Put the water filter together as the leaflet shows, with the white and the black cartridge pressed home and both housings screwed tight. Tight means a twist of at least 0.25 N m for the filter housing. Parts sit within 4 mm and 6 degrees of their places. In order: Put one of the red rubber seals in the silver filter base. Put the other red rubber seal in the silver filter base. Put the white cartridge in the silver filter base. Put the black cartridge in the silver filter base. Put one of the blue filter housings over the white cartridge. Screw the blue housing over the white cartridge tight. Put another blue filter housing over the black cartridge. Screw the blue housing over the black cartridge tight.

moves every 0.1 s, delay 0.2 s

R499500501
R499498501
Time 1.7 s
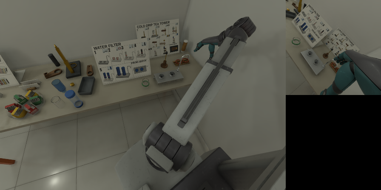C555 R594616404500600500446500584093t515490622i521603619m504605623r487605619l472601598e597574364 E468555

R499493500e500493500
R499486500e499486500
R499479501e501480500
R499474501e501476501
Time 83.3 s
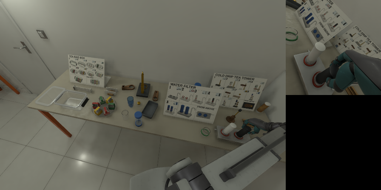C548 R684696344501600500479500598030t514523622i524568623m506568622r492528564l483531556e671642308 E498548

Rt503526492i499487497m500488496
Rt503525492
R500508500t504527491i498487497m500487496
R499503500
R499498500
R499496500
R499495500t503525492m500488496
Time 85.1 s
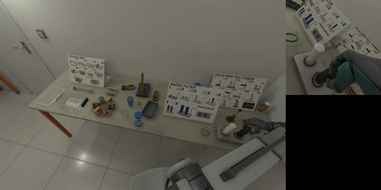C548 R684695343500600500479500598035t514520622i524570623m506570623r492528564l483531556e670641307 E498548

Rt501494500i500506500m500508499r500500503l500499504
Rt501493500i500509500m500510500r500499505l499500505
Rt500492500i499511500m500510500r499502508l500500506
Rt500493500i499510500m501509500r500501506l500500506
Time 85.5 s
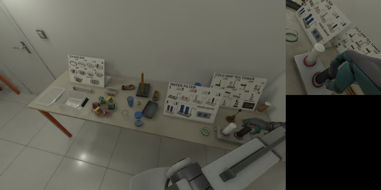C548 R684694343500600500479500598044t515516622i524574623m506576623r492528566l483531558e670641307 E498548

Rt500496500r500501504l500501507
Ri500503500r500501503
Rr500501503l500502504
R499498501t500499500i500501500m500501500l500501502
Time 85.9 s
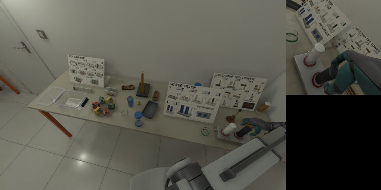C548 R684695343500600500479500598062t515509622i523586623m506586623r492529574l482531566e670641307 E498548

R499489501r499501502l500501502
R499478503i500501500
R498470513
R496469526l500500501
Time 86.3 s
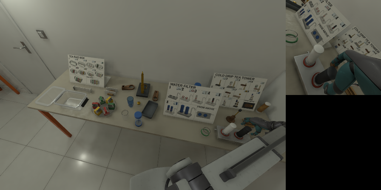C548 R684691343500600500479500598064t515508622i524587623m507587623r491531577l482533569e670639307 E498548

R493475539500499501500
R491483548
R491488553500499500500l500500501
R492489554
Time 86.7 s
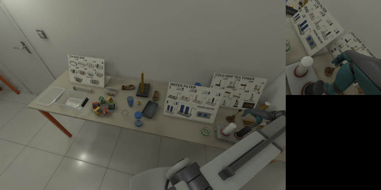C548 R682680355500600500478500598064t515508622i524587623m507587623r491531578l482533570e669629316 E498548

R492490554
R492491554
R491492553501499500500
R491492553
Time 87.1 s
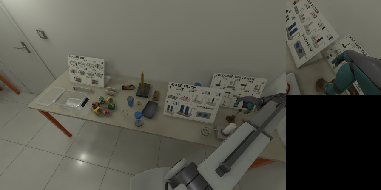C548 R678676378500600499478501597064t515508622i524587623m507587623r491531578l481532570e668625336 E498548

R489492552
R486491550
R484491551501499500500
R483492551t500499500i500501500m500501500
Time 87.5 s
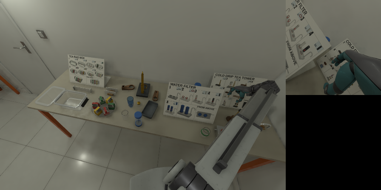C548 R674672400500600500477500597064t515508622i524587623m507587623r491531578l481532570e666622355 E498548

R480494549
R475496547t500498500i500502500m500502500
R468500542t500495500i500504499m500505500
R461504535500501500500t500498500i500501500m500502500
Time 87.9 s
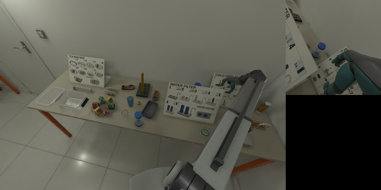C548 R667669421500600500476500597066t515507622i524588623m507588623r491531578l481532570e661619375 E498548

R456507531500504500500t500496500i500503499m500504500
R455509530500506500500t500494500i500506499m500506500
R459512533501507500500t500493500m500506500
R463514535501508500500i500504499
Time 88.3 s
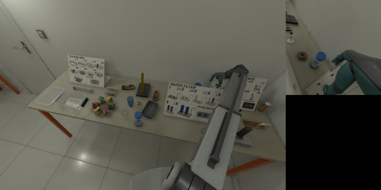C548 R650671436500600499480501598074t515503622i524592622m507592623r491531578l481532570e647620389 E498548

R471514533500509500500
R479511528500508500500
R487508519501505500500
R492505512501503500500
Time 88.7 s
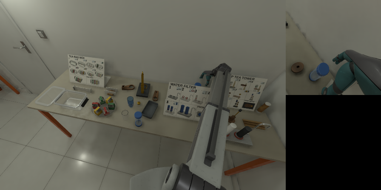C548 R636677449499600499492501600084t515497622i524597621m507597623r491531578l481532570e631625400 E498548

R496503506
hold
hold
hold
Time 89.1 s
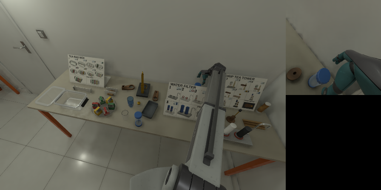C548 R633679454499600500496500600085t515497622i524597621m507597623r491531578l481532570e627628405 E498548

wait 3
R500500501
hold
R501500500
hold
R500500500
hold
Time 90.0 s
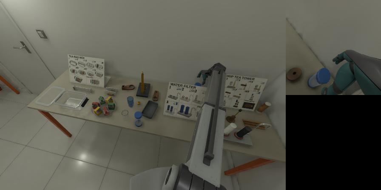C548 R634679454499600500495500600085t515497622i524597621m507597623r491531578l481532570e627628405 E498548

hold
R500506502t500502500i500499500m500499500
R500514504t500507501i500497501m500496501r500500497l501500499
R499522504t500503500m500498500r501500500l501500501
R499526503t500503500i500501500m500498500r500500499l501500501
R500526502t500507500i500498500m500496500r500499497l501499498
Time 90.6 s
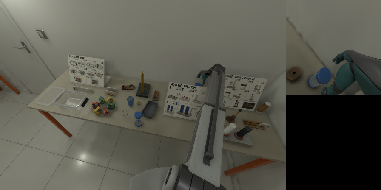C548 R634681455499600500495500600081t515500622i524595621m507596623r491531578l482532570e627630406 E498548

R500522501t500501500m500498500r499500500l500500501
R500517500t501500500i500499500r500501500
R500512500t500498500i500498501r500501501
Ri500499501
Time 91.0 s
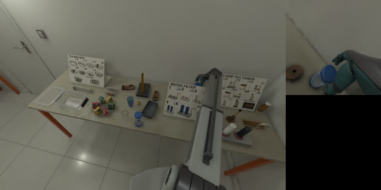C548 R633692456499600500495500600072t515505622i524593622m507592623r491531577l482532569e627639406 E498548

hold
Rt500501500i500495501m500499500
Rt500504500i500491501m500495500
Rt500508500i500489501m500492500
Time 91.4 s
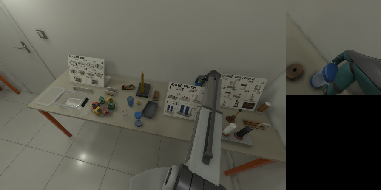C548 R634695456499600500495500600074t515504622i524592622m507592623r491532578l482532570e627642406 E498548

Rt500510500i500490500m500490500
Rt500509500i500493500m500489500
Rt500503500i500506500m500495500
Rt500494500
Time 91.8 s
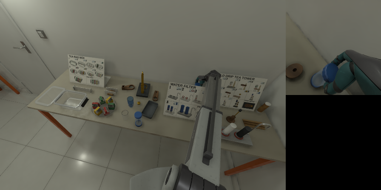C548 R634695456499600500495500600057t515510623i524581623m507584623r491532578l482532570e627642406 E498548

Rt500500499i500500499m500498499r500499499l501500500
Rt500507499i500495500m500495499r500499496l501500497
Rt500511499i500493500m500494499l502499496
Rt500510499i499495500m500492499r500499496l502499496
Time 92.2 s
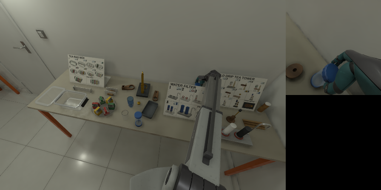C548 R634695456499600500495500600059t515508623i524585623m507580623r491532578l482532570e627642406 E498548

Rt500512498i499494499m499490498r500499496l502499496
R500493500t501519497i499491499m499487497r500499496l501499496
R500484499t501520496m500486497r500499496l501499496
R502471497t501522495i500489499m500484496r500499496l501500496
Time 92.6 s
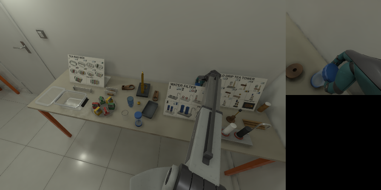C548 R634695456499600500495500600053t515512622i523579623m506579623r491530574l483531565e627642406 E498548

R504460495r500499496
R508452490i499489499r500499496l500500498
R512449485r500499496l500500498
R515449482
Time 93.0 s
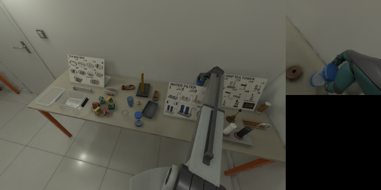C548 R634684454499600500495500600051t516513622i524579623m506579623r492529570l484530560e628632405 E498548

R516450480r500500496l500501499
R515450479499501500500
R515450478
R516450476500500500500
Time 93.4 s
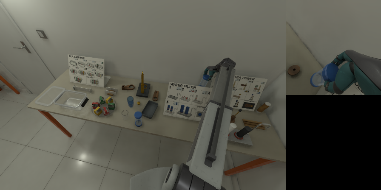C548 R640662447499600501495499600051t516513622i524579623m506579623r492528566l483530557e632613398 E498548

R516451474
R515453472
R514455471
R514458467
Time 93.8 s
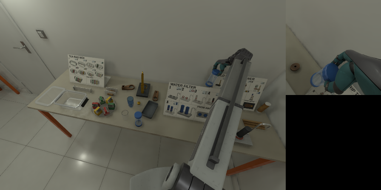C548 R647641436500600501496499600051t516513622i524579623m506579623r492528565l483531557e638595388 E498548

R514463462
R512472455
R511482449
R507494447
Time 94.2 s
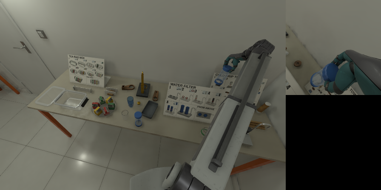C548 R653623422500600501496499600051t516513622i524579623m506579623r492528565l483531557e643580376 E498548

R504505447499500500500
R503514448t500522495r500500498l501500500
R503520448
R504527450
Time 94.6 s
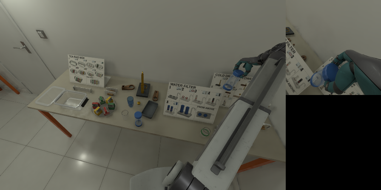C548 R656620400500600501496499600051t516513622i524579623m506579623r492528565l483531557e644577355 E498548

R504531452
R503534455
R503533456
R504534457
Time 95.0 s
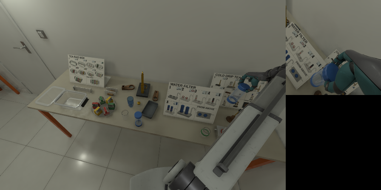C548 R658630378500600501496499600051t515513622i524579623m506579623r492528565l483531556e644587335 E498548

R505533459
R505529465
R504523472
R502515482
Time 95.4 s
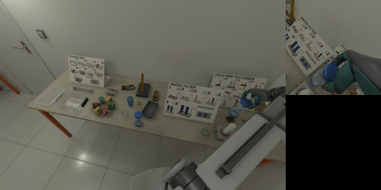C548 R660644359500600501496499600051t515513622i524579623m506579623r492528565l483531556e644599318 E498548

R501510489
R500504494
R499501498
R499500500
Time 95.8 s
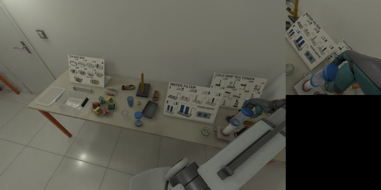C548 R661652350500600501496499600051t515513622i524579623m506579623r492528565l483531556e644606310 E498548

hold
hold
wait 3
R499504501
R500510500
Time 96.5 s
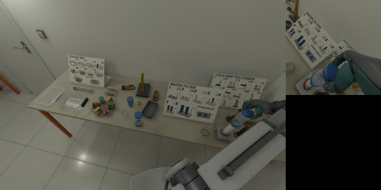C548 R661653349500600500496500600051t515513622i524579623m506579623r492528565l483531556e644606310 E498548

R500518500
R500525501
R499533502
R499538501
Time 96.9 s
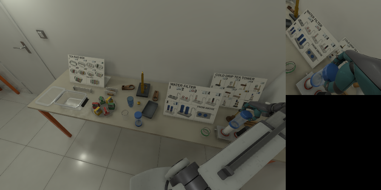C548 R661658349500600500496500600051t515513622i524579623m506579623r492528565l483531556e644609309 E498548

R500539501
R500537500
R499528500
R499517500
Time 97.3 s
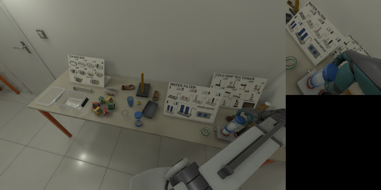C548 R661674349499600500496500600051t515513622i524579623m506579623r492528565l483531556e644622309 E498548

R500510501
R499508502
R499507502
R499506501t499522495m500483496
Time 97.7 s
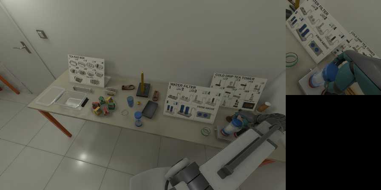C548 R662682348500600500496500600051t515513622i524579623m506579623r492528565l483531556e644630309 E498548

R500504501
R500503500
hold
hold
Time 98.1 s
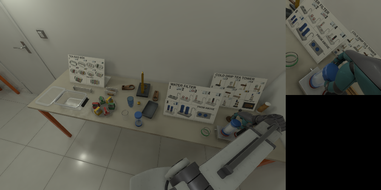C548 R661684349500600500496500600051t515513622i524579623m507579623r492528565l483531556e644631310 E498548

hold
R500502500500507500500t499519496i499489499m500485496
R499501500500518500500t499518497i499490500m500486497
R498501500500534500500t499517497
R499502500499548500500t501516497i498491499m499486497
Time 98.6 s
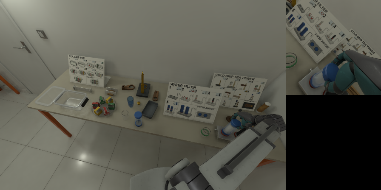C548 R661684349500600500504500600051t514513622i524579623m507580623r492528565l483531556e643632309 E498548

R499502499500554499500t502515497i498491499
R499502499500554499500
R499502499500552499500t502514498
R499502500499552500500
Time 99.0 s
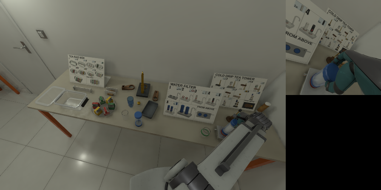C548 R661684349499600500566500576052t514514622i524580623m507581623r492528565l483531556e628631310 E498548

R498501500499554500500t501513498
R498502500499555499500
R498502500499557499500
R498501500499558500500m499484497
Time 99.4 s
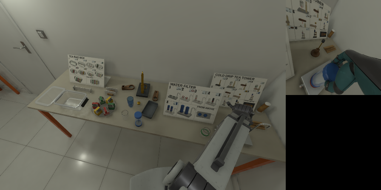C548 R661684349499600501600501509052t515514622i524580623m507581623r492528565l483531556e617631323 E498548

R498501501499558501500
R498502501499558501500
R498502501498557501500
R499501502499557501500t498513498i499491500m500486497
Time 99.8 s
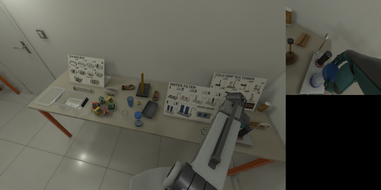C548 R661684348500600502573501432052t517514622i524580623m506580623r492528565l483531556e620632343 E498548

R499501502499543501500t498507499i499496500m500493499r500500499
R499501502499520501500t500501500i500501500m500501500r500500501
Rt501500500r499500500
Rt501499500i500501500r500500499
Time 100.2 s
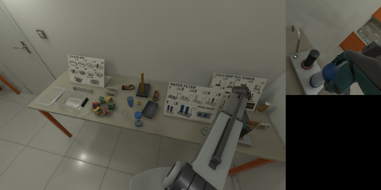C548 R661684349501600500514500401052t516513622i524580623m507580623r492528565l483531556e635632357 E498548

Rt500499500m499500500r500500499
R499501501t500498500i500501500m500501500
Rt500494500i500505500m500505500r500500501l500500502
Rt499494500i499507500m500507500r500501505l500499505
Rt498497500i499504500m500505500l499501507
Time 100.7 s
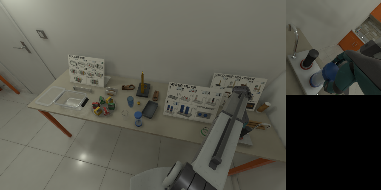C548 R661684349500600500513500401057t517511622i524583623m506583623r492528565l483531556e637632357 E498548

Rt498500500l499501510
Ri500499500m500500499r499502505
Rr499502505l500501504
Rt500501500r499502504l500501502
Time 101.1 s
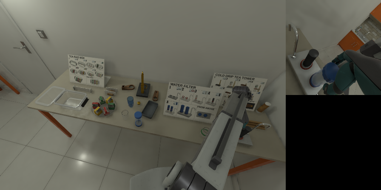C548 R661684349500600500513500401067t515506622i523588623m506588623r492529571l482531565e637632357 E498548

Rr500501503l500501502
Rr500500502
R500500500500486500500
R500500500500464500500r500500501l501500502
R499500500500449500500
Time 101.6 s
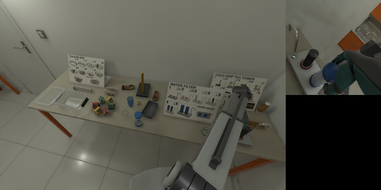C548 R661684349500600500513500401066t515507622i524588623m506588623r491532577l481532569e637632357 E498548

R498500501500443500500
R499500501500443499500
R499499501500443499500
R500499500501443499500
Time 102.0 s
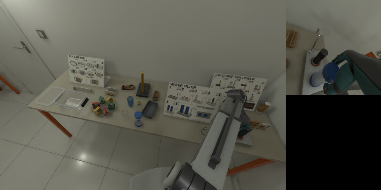C548 R661685348499600500570501428066t515507622i524588623m506588623r491532578l482532570e623632347 E498548

R499500501501444499500
R500500500501445499500
R500500500501447499500
R501500500501448500500
